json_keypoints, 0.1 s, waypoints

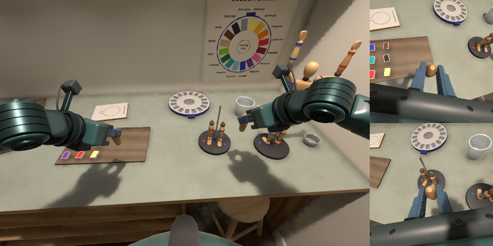R 480 -179 201, 64 30 -71, 44 -90 0, 21. L 440 199 188, 67 -24 -71, -33 -94 0, 21. Base. Head 0 41. Camera 114 0 504, 75 0 -66, 0 -100 0
{"right": {"points": [404.1, -215.2, 285.8, 471.3, -160.1, 200.5, 489.3, -197.4, 200.6]}, "left": {"points": [359.8, 227.0, 272.3, 433.1, 179.2, 187.5, 446.9, 218.2, 187.6]}, "base": [0.0, 0.0, 0.000], "head": [-0.002, 0.720]}

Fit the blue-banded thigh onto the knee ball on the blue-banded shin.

{"right": {"points": [453.0, -223.8, 276.2, 512.0, -162.7, 190.9, 524.8, -178.3, 191.0]}, "left": {"points": [359.6, 227.1, 272.4, 436.2, 188.6, 187.9, 443.0, 207.6, 187.8]}, "base": [0.0, 0.8, 0.000], "head": [0.010, 0.718]}
